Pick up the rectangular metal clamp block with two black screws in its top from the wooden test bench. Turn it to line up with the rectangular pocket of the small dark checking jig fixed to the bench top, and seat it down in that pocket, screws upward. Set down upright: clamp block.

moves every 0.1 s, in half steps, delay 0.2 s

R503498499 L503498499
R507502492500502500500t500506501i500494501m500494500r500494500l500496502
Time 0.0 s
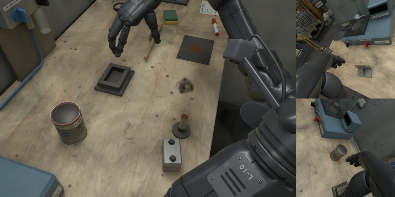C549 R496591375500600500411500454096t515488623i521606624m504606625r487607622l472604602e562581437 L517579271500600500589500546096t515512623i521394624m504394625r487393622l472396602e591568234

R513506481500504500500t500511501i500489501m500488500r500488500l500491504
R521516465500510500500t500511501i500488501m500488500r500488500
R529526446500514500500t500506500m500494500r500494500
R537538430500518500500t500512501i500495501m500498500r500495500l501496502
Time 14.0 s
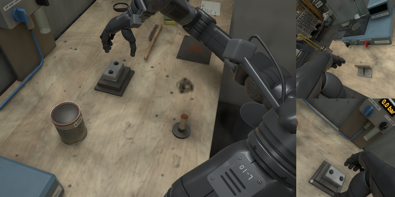C549 R480616403500600500404500526071t515504624i521590626m504590626r487591622l472592608e550614440 L517579271500600500589500546096t515512623i521394624m504394625r487393622l472396602e591568234

done
